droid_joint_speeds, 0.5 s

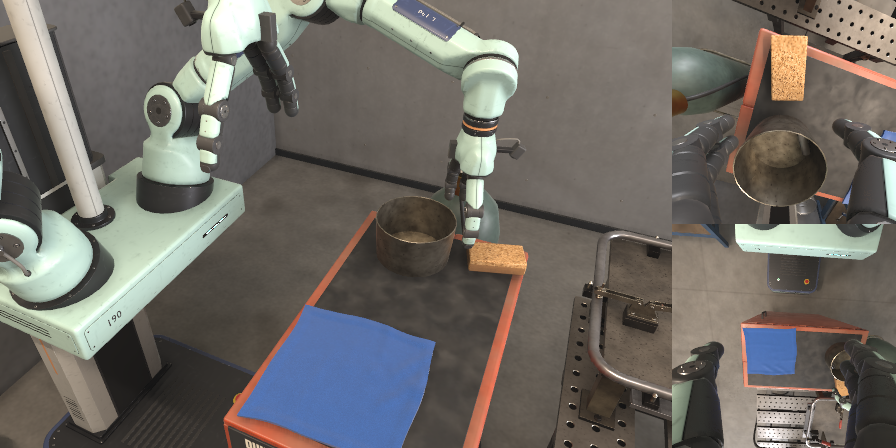R joints -45 14 -9 85 -52 114 -91, 445 -67 382, 0 0 -100, 0 100 0, 152, tips 0 -92 177, 15 90 178, -15 90 178. L joints -3 43 1 68 -47 86 99, 702 245 115, -1 0 -100, 38 -93 0, 129, tips 0 76 177, 15 -75 179, -15 -75 179. Torso joints 530. Camera 827 -612 701, -34 73 -59, 91 42 0

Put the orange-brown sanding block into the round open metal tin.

[0.00, 0.00, 0.00, 0.00, 0.00, 0.00, 0.00, 0.00, 0.000, 0.000, 0.000, 0.000, 0.000, 0.000, 0.000, 0.000, 0.000, 0.04, 0.48, -0.07, -0.84, -0.09, 0.39, -0.51, 0.35, 0.000, -0.020, 0.001, 0.000, 0.033, 0.000, 0.000, 0.033, 0.000, 0.000]
